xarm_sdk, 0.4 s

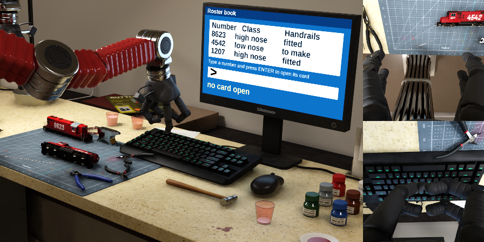R 707 -399 99, 24 0 -97, 2 100 0, 0, tips 0 0 147, 18 11 109, -18 11 108, -18 -11 108. L 469 -50 214, 0 0 -100, 0 -100 0, 126, tips 18 74 147, 18 -74 147, -18 -74 147, -18 74 147. Camera -468 -1395 543, 75 61 -26, 63 -77 2
right.set_servo_cartesian([707.3, -399.3, 99.3, 179.9, 13.9, 178.9])
right.set_gripper_position(0)
right.move_thumb(0.0, -0.1, 147.1)
right.move_index(18.4, 11.0, 108.7)
right.move_middle(-18.4, 11.2, 108.3)
right.move_ring(-18.4, -10.8, 108.0)
left.set_servo_cartesian([468.7, -50.2, 213.6, 180.0, 0.1, 0.0])
left.set_gripper_position(850)
left.move_thumb(18.4, 74.0, 146.6)
left.move_index(18.4, -74.1, 146.5)
left.move_middle(-18.4, -74.1, 146.5)
left.move_ring(-18.4, 74.1, 146.5)

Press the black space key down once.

right.set_servo_cartesian([705.3, -399.8, 48.1, 179.8, 14.1, 178.8])
right.move_thumb(0.4, 0.5, 147.2)
right.move_index(18.4, 11.1, 108.6)
right.move_middle(-18.4, 10.8, 107.8)
right.move_ring(-18.4, -10.7, 108.7)
left.set_servo_cartesian([469.0, -50.3, 213.3, 180.0, 0.0, 0.0])
